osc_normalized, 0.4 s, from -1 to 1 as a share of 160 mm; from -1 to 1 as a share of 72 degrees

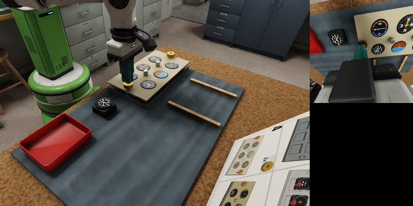R 735 -283 92, 1 0 -100, 2 100 0, 1. Camera 1037 -670 421, -35 66 -66, 87 50 4

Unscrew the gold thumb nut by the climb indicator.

[0.001, 0.000, -0.008, 0.000, 0.000, 0.000, 1.00]
